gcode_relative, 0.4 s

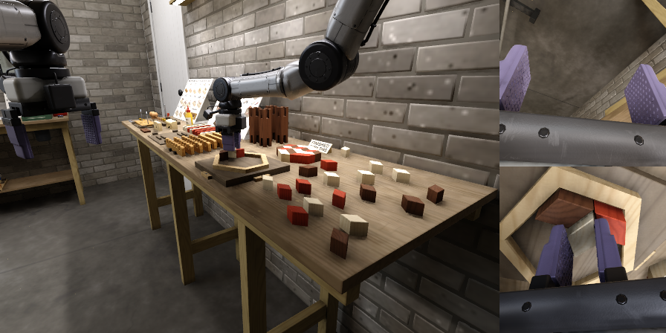R 538 -371 65, 0 0 -100, 12 -99 0, 24. L 517 106 178, 0 0 -100, 0 -100 0, 94. Base. Camera 0 294 274, 55 -78 -31, -82 -57 -3

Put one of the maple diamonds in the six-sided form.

T1 G91 G1 X1.0 Y-0.2 Z-3.9 A0.0 B0.0 C0.0 S36.5
